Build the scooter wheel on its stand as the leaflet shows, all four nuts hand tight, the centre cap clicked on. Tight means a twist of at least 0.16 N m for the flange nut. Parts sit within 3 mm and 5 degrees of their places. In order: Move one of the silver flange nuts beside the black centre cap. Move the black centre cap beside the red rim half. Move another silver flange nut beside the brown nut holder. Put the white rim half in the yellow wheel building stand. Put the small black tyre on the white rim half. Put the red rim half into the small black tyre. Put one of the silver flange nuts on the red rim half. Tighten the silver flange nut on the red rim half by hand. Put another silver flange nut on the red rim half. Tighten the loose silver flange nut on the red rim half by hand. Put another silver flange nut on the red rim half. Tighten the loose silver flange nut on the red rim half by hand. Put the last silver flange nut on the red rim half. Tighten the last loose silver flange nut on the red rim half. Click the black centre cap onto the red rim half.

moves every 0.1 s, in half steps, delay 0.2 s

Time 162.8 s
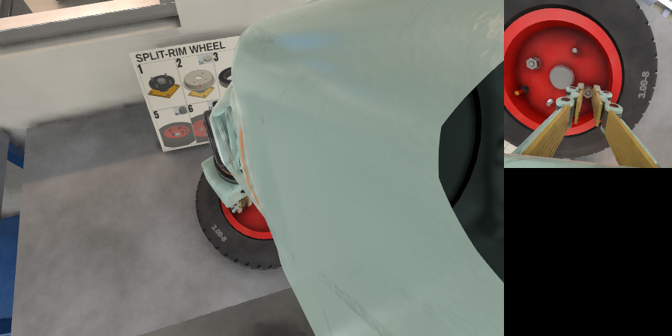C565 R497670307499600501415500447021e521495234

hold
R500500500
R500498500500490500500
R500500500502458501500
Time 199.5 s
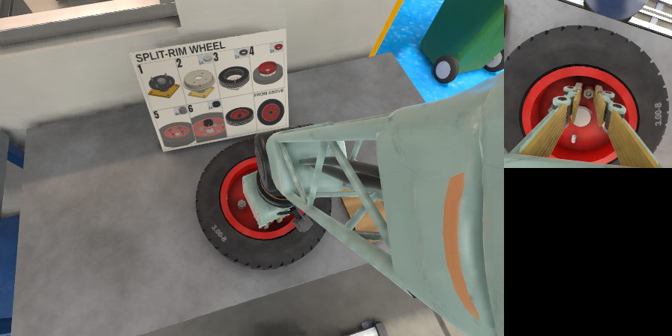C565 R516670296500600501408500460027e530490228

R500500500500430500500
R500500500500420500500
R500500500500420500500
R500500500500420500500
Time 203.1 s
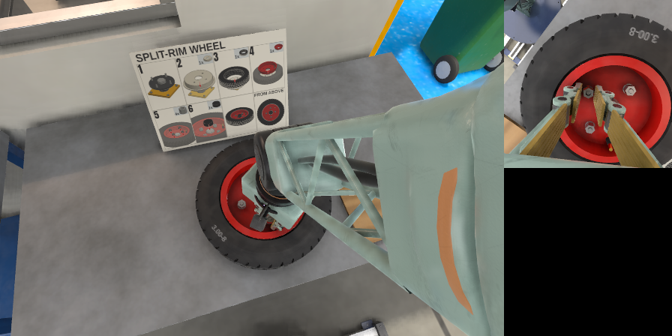C565 R515670296500600500421500562027e530490228

R500500500500502500483
hold
hold
hold
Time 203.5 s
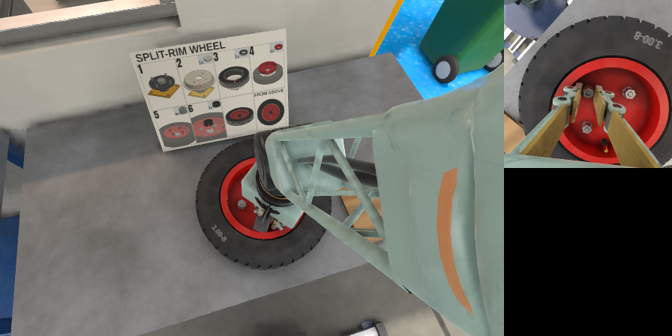C565 R515670296500600500419500559026e530490228

hold
hold
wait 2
R501500498500534500500
R501500498500570500500
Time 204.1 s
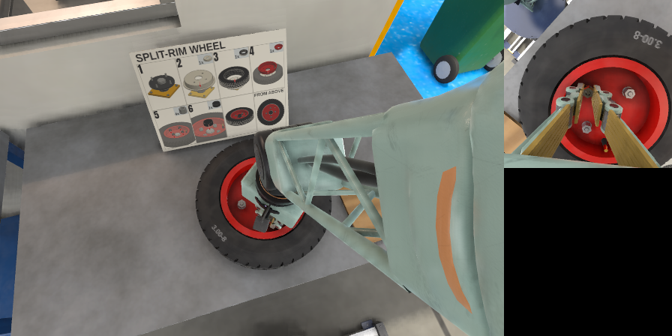C565 R515670296500600500419500559018e530490228

R501500498500582500500
R501500498500582500500
R501500498500582500500
R501500498500580500500
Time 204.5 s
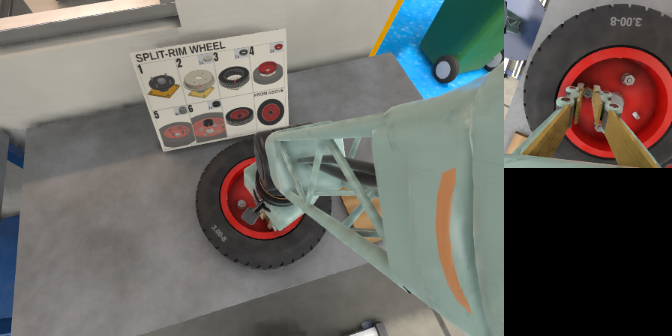C565 R515670296500600500450500586018e530490228

R501500498500580500500
R500500500500582500500
R500500500500582500500
R500500500500582500500
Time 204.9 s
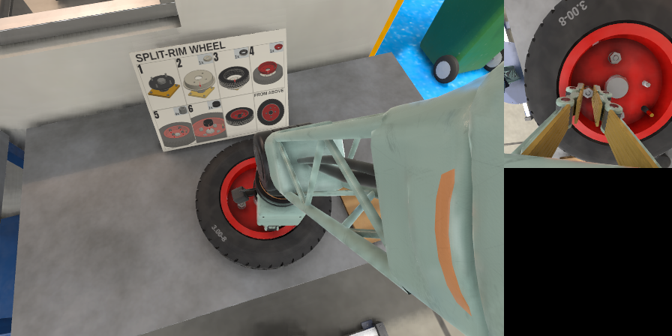C565 R515670296500600500509500600018e530490228

R500500500500580500500
R500500500500580500500
R500500500500580500500
R500500500500580500500
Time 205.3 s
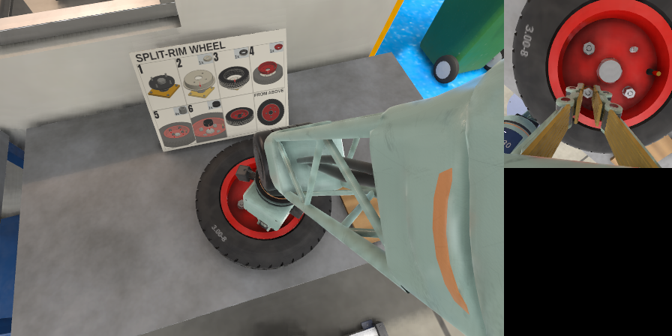C565 R515670296500600500566500575018e530490228

R502500501500580500500
R502500501500580500500
R502500501500580500500
R500500500500580500500
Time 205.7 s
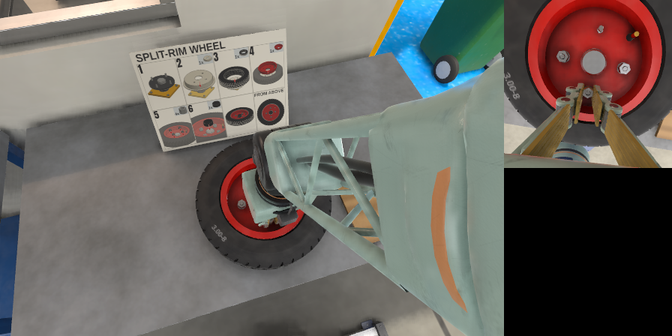C565 R515670296500600500597500523018e530490228

R502500501500580500500
R502500501500580500500
R502500501500580500500
R502500501500580500500
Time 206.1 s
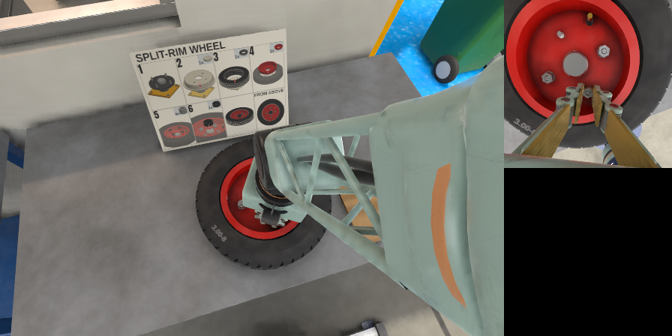C565 R515670296500600500593500462018e530490228

R502500501500580500500
R502500501500580500500
R502500499501580498500
R502500499501580498500
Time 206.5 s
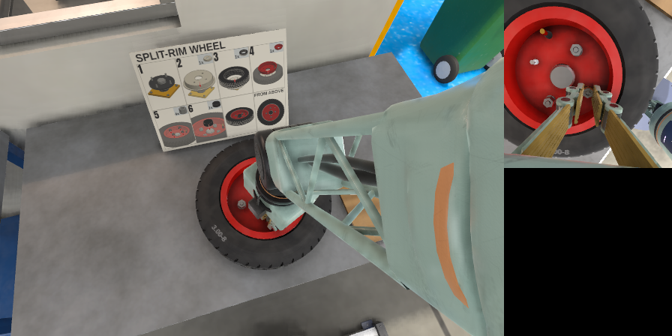C565 R515670296500600500554500416018e530490228

R502500499500580500500
R502500499500580500500
R502500499500580500500
R502500499500580500500
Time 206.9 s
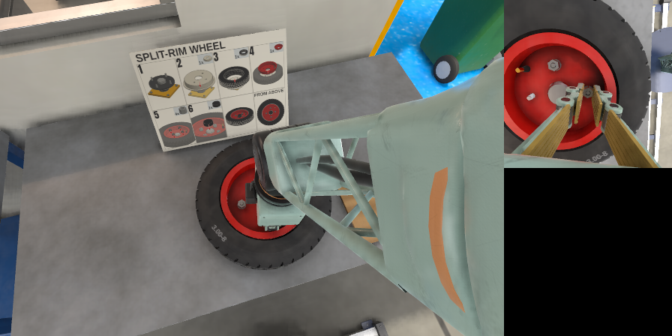C565 R515670296500600500495500400018e530490228

R502500499500580500500
R502500499498580499500
R502500499498582499500
R502500499500570500514
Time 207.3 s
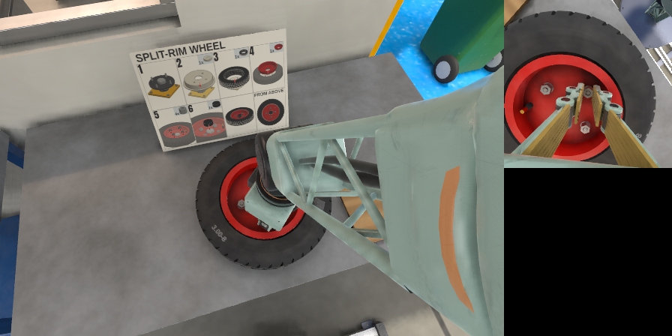C565 R515670296500600501438500422018e530490228

R502500499501538498508
hold
R498500499500500500500
R500500500500490500500
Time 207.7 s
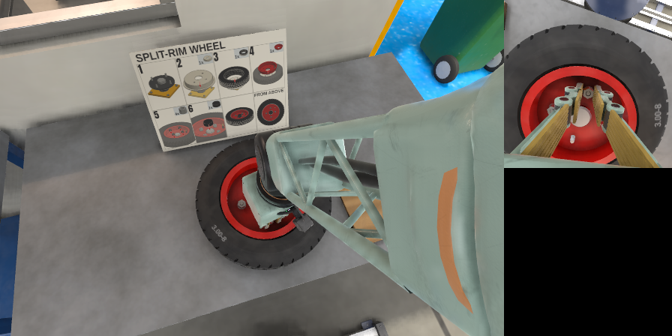C565 R516670296500600500408500460026e530490228

R500500500500458500500
R500500500500430500500
R500500500500420500500
R500500500500420500500
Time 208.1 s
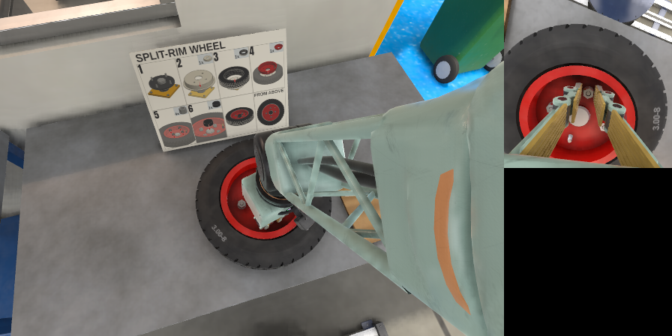C565 R516670296500600500415500448027e530490228

R500500500498420499500
R500500500498418499500
R500500500500420500500
R500500500500420500500
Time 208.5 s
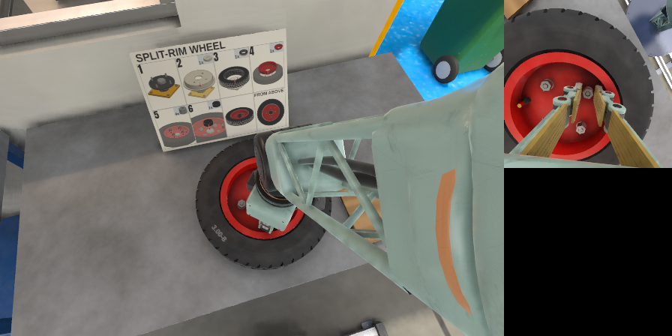C565 R516670296500600500461500408027e530490228

R500500500500420500500
R500502500500420500500
R500500500500420500500
R500500500500420500500
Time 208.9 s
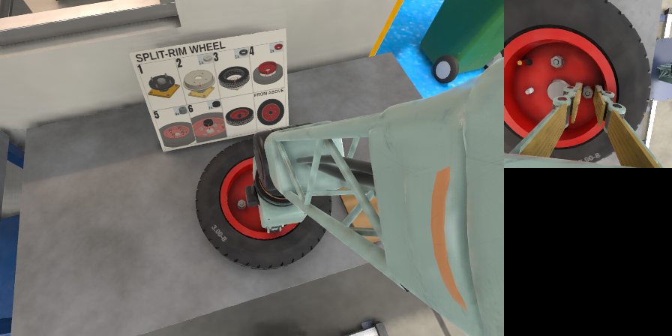C565 R515670296500600500521500402027e530490228

R500500500500420500500
R500500500500420500500
R500500500500420500500
R500500500500420500500
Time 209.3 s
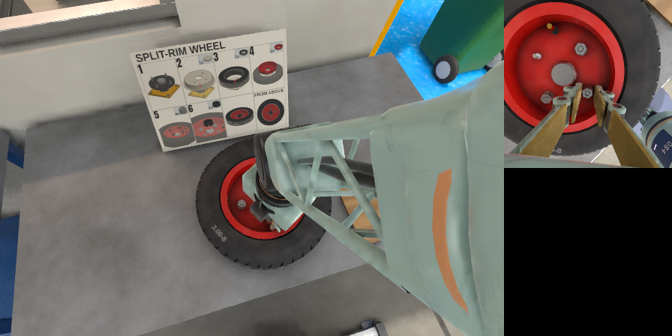C565 R515670296500600500574500433027e530490228

R500500500500420500500
R500500500500420500500
R500500500500420500500
R500500500500420500500
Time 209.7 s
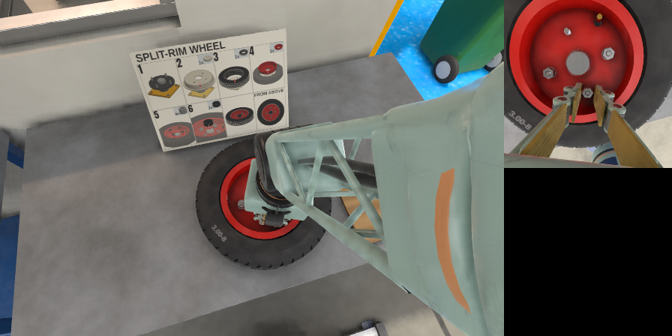C565 R515670296500600500599500489027e530490228

R500500500500420500500
R500500500500420500500
R500500500500420500500
R500500500501420498500
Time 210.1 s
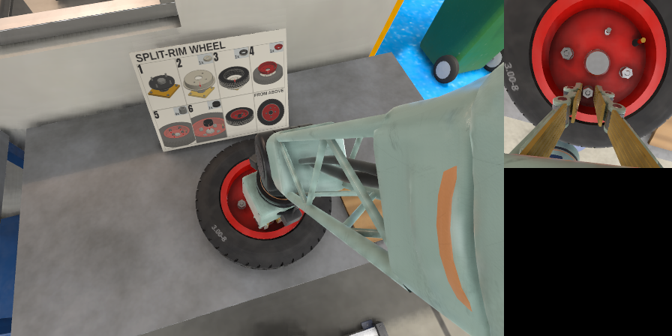C565 R515670296500600500587500548027e530490228

R500500500501420498500
R500500500500420500500
R500500500500420500500
R500500500500420500500
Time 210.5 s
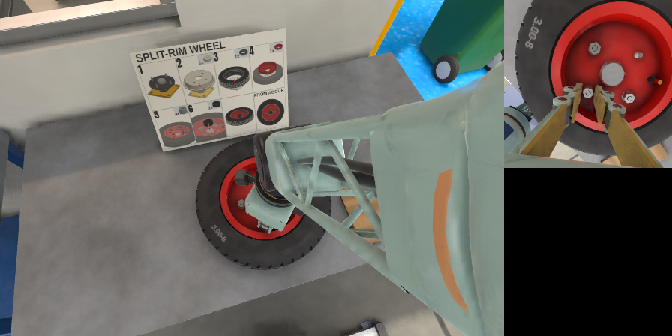C565 R515670296500600500543500590027e530490228

R500500500500420500500
R500500500500420500500
R500500500500422500500
R500500500500420500500
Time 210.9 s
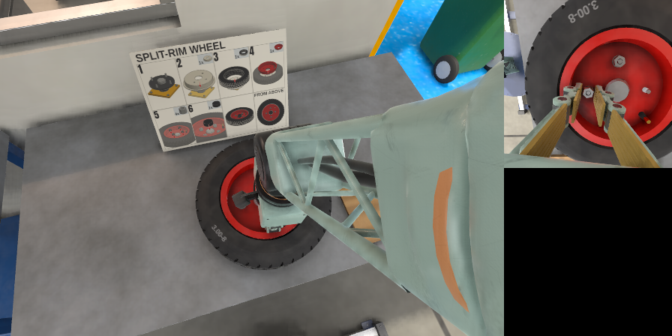C565 R515670296500600500482500598027e530490228

R500500500500420500500
R500500500500436500500
R500500500500468500500
hold
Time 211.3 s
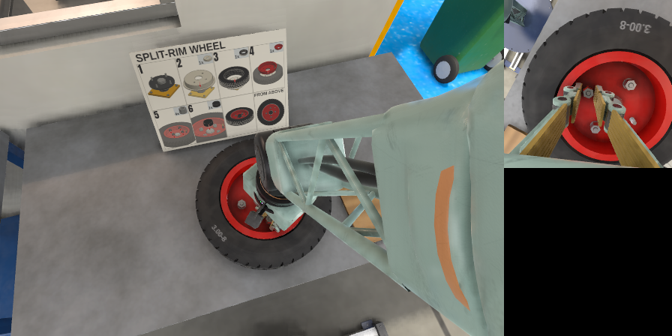C565 R515670296500600500429500570027e530490228

hold
R500500500500502500483
hold
hold
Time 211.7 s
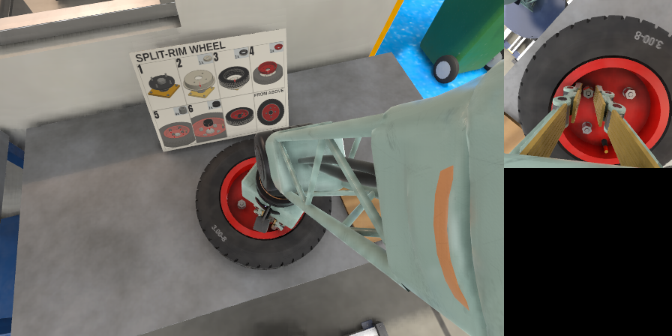C565 R515670296500600500419500559027e530490228

hold
hold
hold
hold
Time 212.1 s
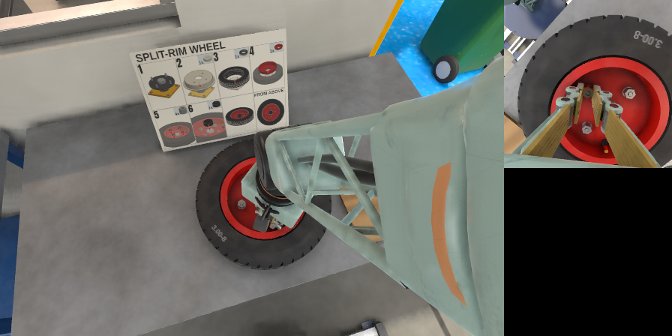C565 R515670296500600500420500559018e530490228

hold
R501500498500534500500
R501500498500568500500
R501500498500580500500
R501500498500580500500
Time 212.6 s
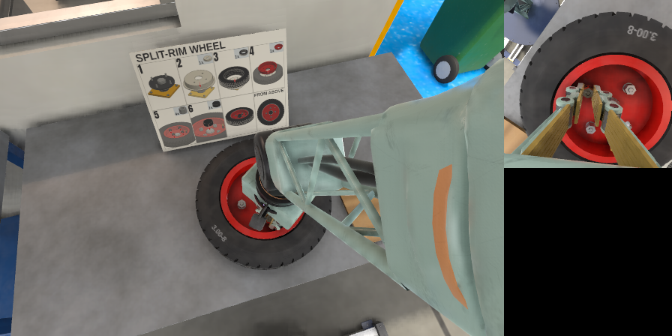C565 R515670296500600500431500573018e530490228

R501500498500582500500
R501500498500582500500
R501500498500582500500
R501500498500582500500
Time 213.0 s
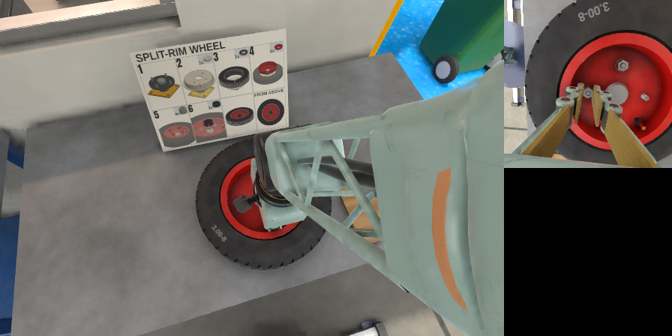C565 R515670296500600500486500599018e530490228

R500500500500582500500
R500500500500582500500
R500500500500582500500
R502500501500580500500
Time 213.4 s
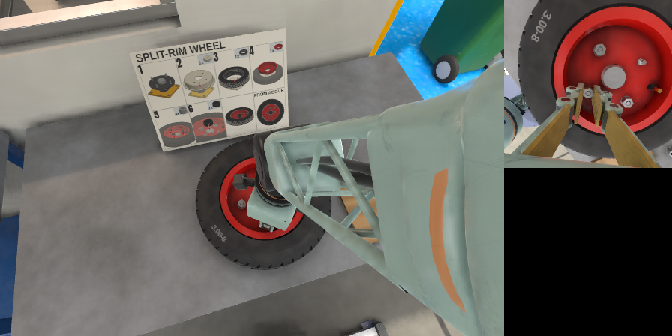C565 R515670296500600500546500589018e530490228

R502500501500580500500
R500500500500580500500
R500500500500580500500
R502500501500580500500
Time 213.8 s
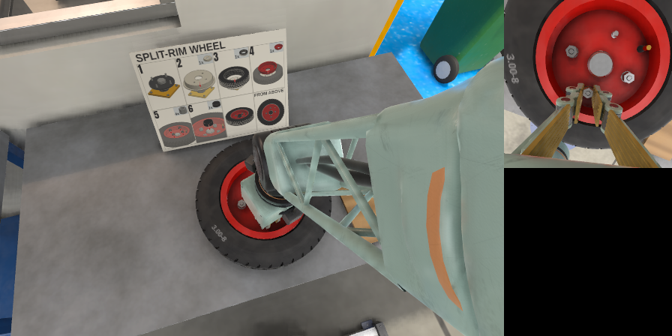C565 R515670296500600500589500545018e530490228

R502500501500580500500
R502500501500580500500
R502500501500580500500
R502500501500580500500
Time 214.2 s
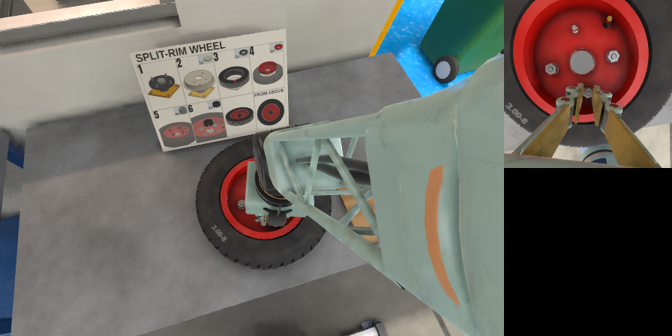C565 R515670296500600500599500485018e530490228

R502500499500580500500
R502500499500580500500
R502500499500582500500
R502500499500580500500
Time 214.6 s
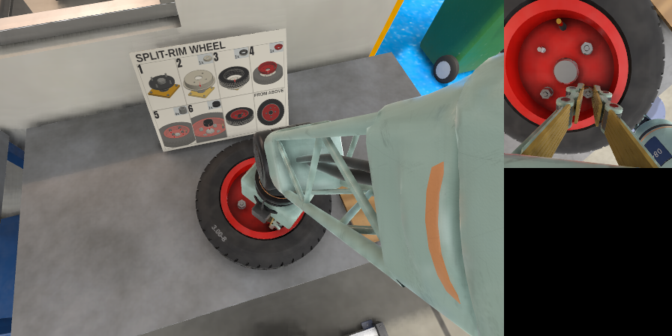C565 R515670296500600500572500431018e530490229

R502500499500580500500
R502500499500580500500
R502500499501580498500
R502500499501580498500
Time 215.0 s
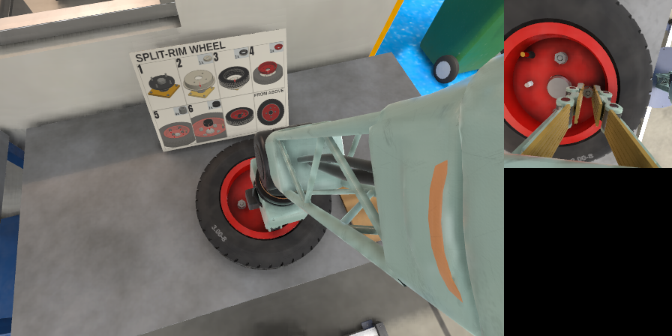C565 R515670296500600500518500402018e530490229

R502500499500580500500
R502500499500580500500
R502500499500582500500
R502500499500580500500
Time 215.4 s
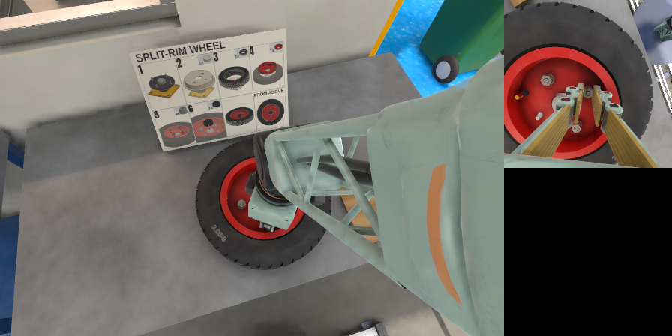C565 R515670296500600500458500409018e530490228

R502500499500580500500
R502500499498570499515
R502500499498540499508
hold
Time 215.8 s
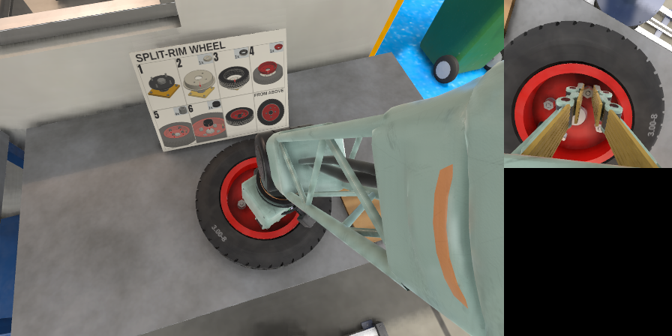C565 R515671296500600500413500450018e530490228

R500500500501500498500
R500500500501488498500
R498500499500458500500
R500500500500432500500
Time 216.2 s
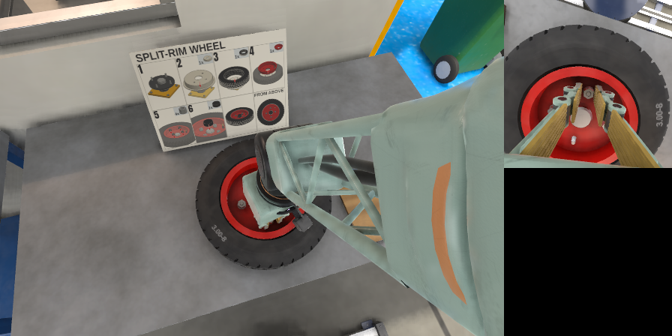C565 R516671296500600500409500459027e530490228

R500500500500422500500
R500500500500422500500
R500500500500422500500
R500500500500420500500
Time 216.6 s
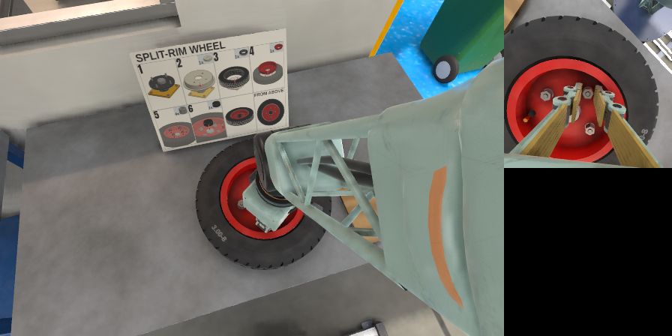C565 R516671296500600500440500420027e530490228

R500500500500420500500
R500500500500422500500
R500500500500422500500
R500500500500420500500
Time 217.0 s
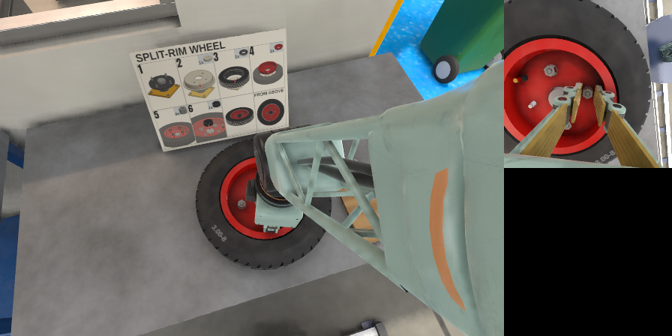C565 R516671296500600500497500400026e530490228

R500500500500420500500
R500500500500422500500
R500500500500422500500
R500500500500422500500
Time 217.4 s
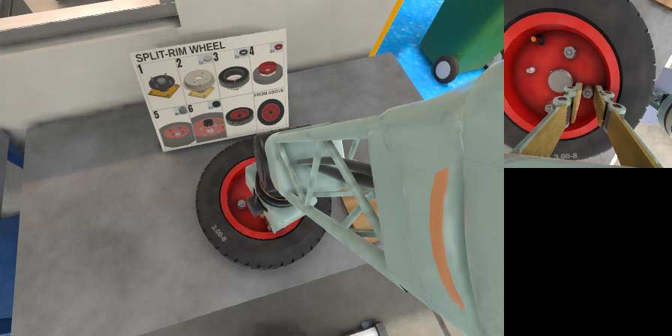C565 R515671296500600500555500416026e530490228

R500500500500422500500
R500500500500420500500
R500500500500420500500
R500500500500422500500
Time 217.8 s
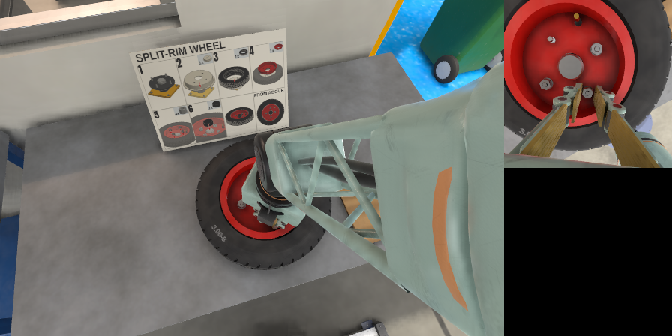C565 R515671296500600500593500462027e530490228

R500500500500422500500
R500500500500422500500
R500500500501422498500
R500500500501420498500
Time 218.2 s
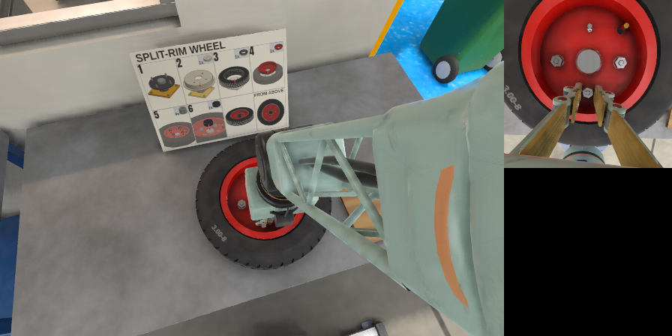C565 R515671296500600500598500522027e530490228

R500500500500420500500
R500500500500422500500
R500500500500422500500
R500500500500422500500
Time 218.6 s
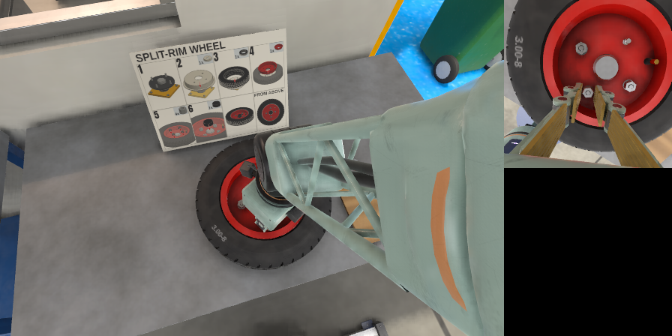C565 R516671296500600500567500574027e530490228

R500500500500424500500
R500500500500446500500
R500500500500476500500
hold
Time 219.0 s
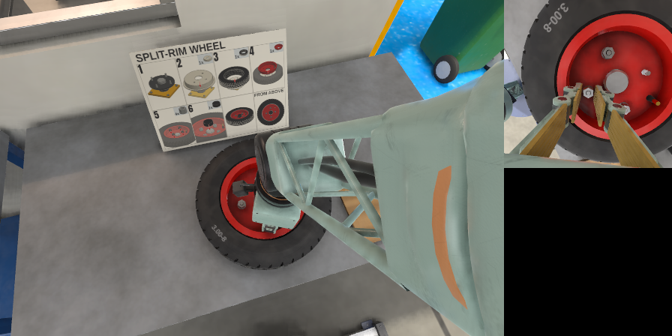C565 R515671296500600500516500599027e530490228

R500500500500502500483
hold
hold
hold
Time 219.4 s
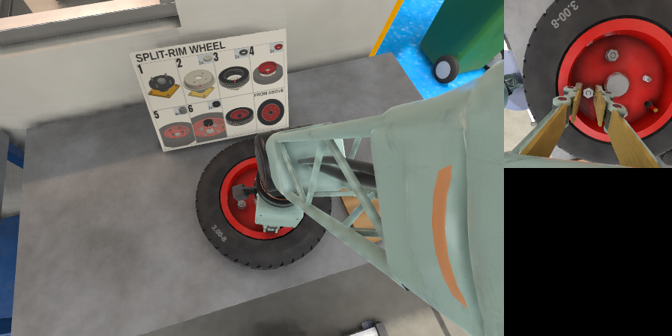C565 R515671296500600500511500599024e530490228

hold
R500500500500524500500
R500500500500558500500
R500500500500576500500
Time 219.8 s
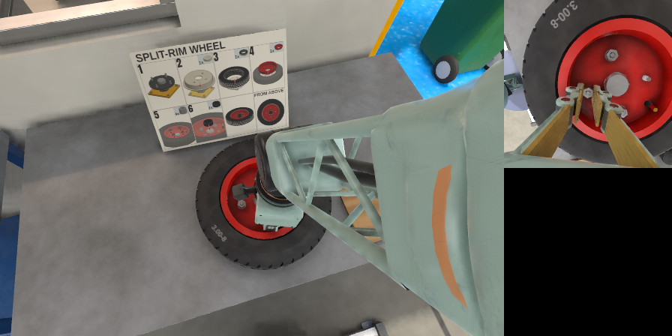C565 R515671296500600500513500599018e530490228

R500500500500578500500
R500500500500578500500
R500500500500580500500
R500500500500580500500
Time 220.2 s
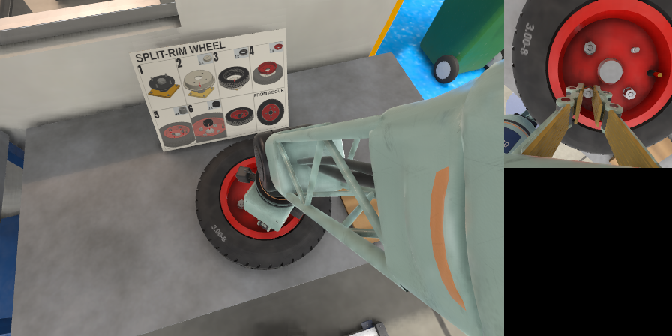C565 R515671296500600500565500576018e530490228

R500500500500580500500
R500500500500580500500
R502500501500580500500
R502500501500578500500
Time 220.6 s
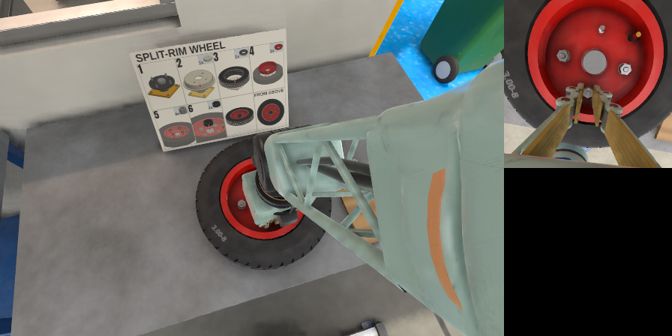C565 R515671296500600500597500525018e530490228

R502500501500578500500
R502500501500580500500
R502500501500580500500
R502500501500578500500
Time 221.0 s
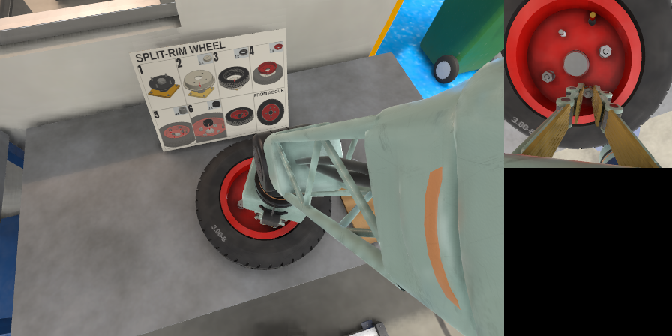C565 R515671296500600500594500465018e530490228

R502500501500578500500
R502500501500580500500
R502500501500580500500
R502500501500580500500
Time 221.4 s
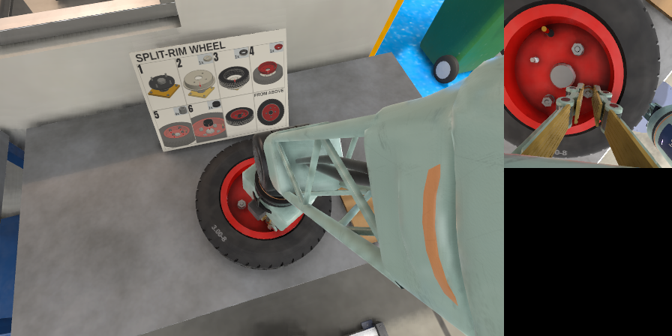C565 R515671296500600500557500418018e530490229

R502500499500580500500
R502500499500580500500
R502500499500578500500
R502500499500578500500
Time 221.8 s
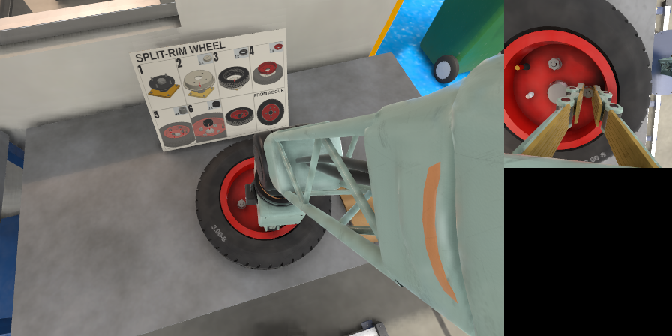C565 R515671296500600500498500400018e530490229

R502500499500580500500
R502500499500580500500
R502500499500580500500
R502500499500578500500
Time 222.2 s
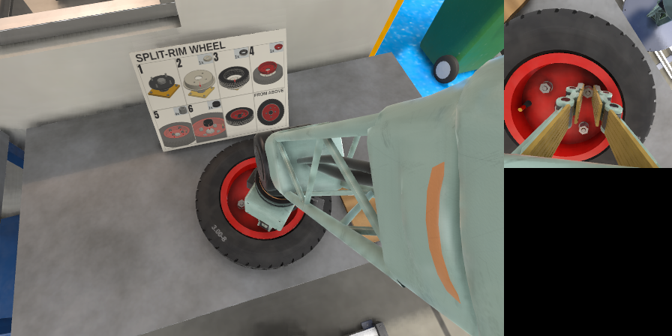C565 R515671296500600500441500419018e530490229

R502500499498556499500
R500500500498524499500
hold
hold
